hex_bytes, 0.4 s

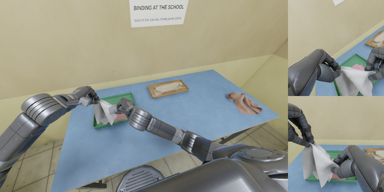R -150 448 319, -63 76 13, -1 -18 98, 0, tips 15 36 125, 21 52 126, 4 50 126, -13 47 122, -28 49 109. L -241 378 328, 17 93 32, 7 31 -95, 1, tips 13 -39 124, 21 -52 126, 4 -57 124, -12 -59 121, -27 -49 109. Base. Camera 673, 0 72 69, 100 0 0

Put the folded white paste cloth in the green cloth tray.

7DA84974486F6D66B8FFE80080080080080080080080080080080080080080080081184D7FB81D804805FFF800800800800800800800800800800800800800800800800800800
